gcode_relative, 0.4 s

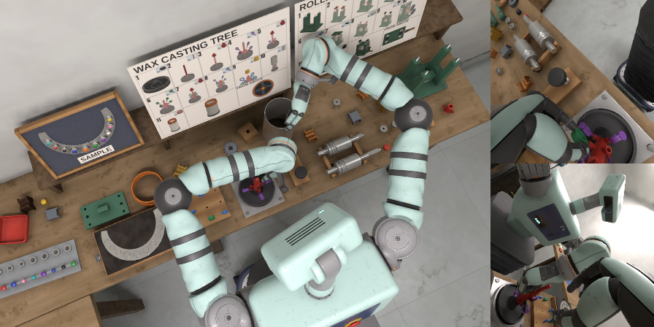R 500 -125 234, -14 48 -86, -74 52 42, 17, tips 13 19 104, 13 60 106, 5 37 62. L 407 -30 100, 0 58 -81, -14 80 58, 10, tips 13 -23 105, 13 -55 106, 6 -37 59. Base. Camera 139 158 1337, 26 -11 -96, -40 -92 0

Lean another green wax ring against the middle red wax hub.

T1 G91 G1 X0.0 Y0.0 Z0.0 A0.0 B0.0 C0.0 S17.8
T2 G91 G1 X0.0 Y0.0 Z0.0 A0.0 B0.0 C0.0 S17.9
T2 M100 (thumb) -0.1 3.9 0.0
T2 M100 (index) 0.1 -3.8 -0.1
T2 M100 (middle) 0.1 -0.2 1.3
